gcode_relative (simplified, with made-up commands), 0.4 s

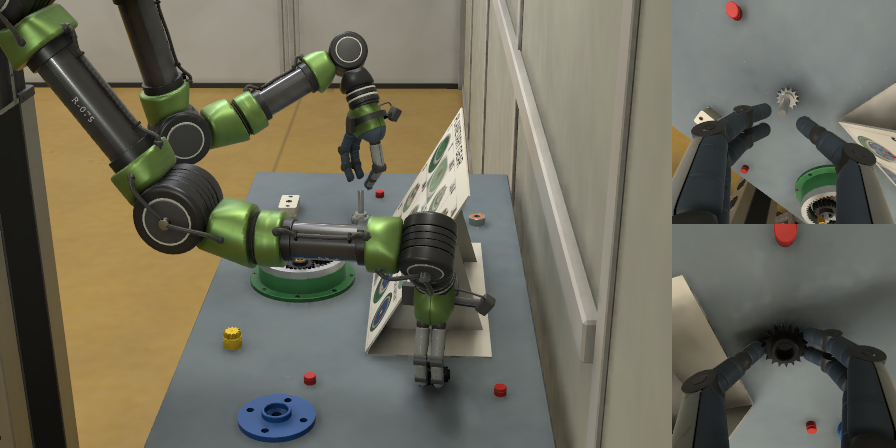R 645 -181 27, 0 0 -100, -6 -100 0, 39, tips 0 -29 145, 12 28 146, -12 28 146. L 459 389 98, -9 9 -99, 70 -70 -13, 26, tips 0 22 146, 12 -21 147, -12 -21 147. Base. Camera 748 -1570 852, -16 91 -39, 99 16 -2

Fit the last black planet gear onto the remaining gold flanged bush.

T1 G91 G1 X-1.2 Y-0.2 Z36.8 A0.0 B0.0 C0.0 S24.6
T2 G91 G1 X0.0 Y0.0 Z0.0 A0.0 B0.0 C0.0 S26.1
